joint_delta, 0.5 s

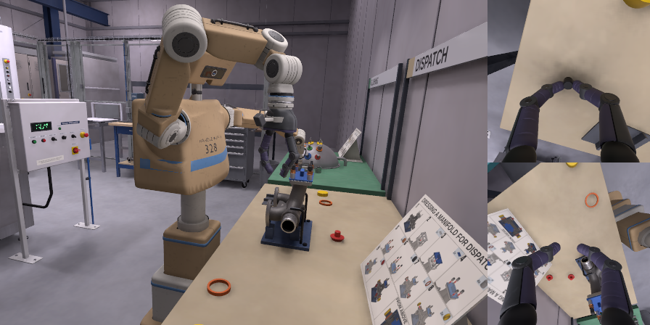R joints 152 29 -139 99 -73 48 -6, 375 -319 353, 0 0 -100, -86 50 0, 26, tips 0 -22 146, 0 21 147. L joints 90 59 -132 48 -55 27 -152, 351 635 20, 0 0 -100, 51 -86 0, 11, tips 0 13 146, 0 -14 146. Torso joints 566. Base. Camera 476 -1018 523, -25 94 -22, 96 26 4

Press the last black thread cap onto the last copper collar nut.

R500500500500500500500501t500500500i500500500 L594519493552424471479489t500491496i500514494
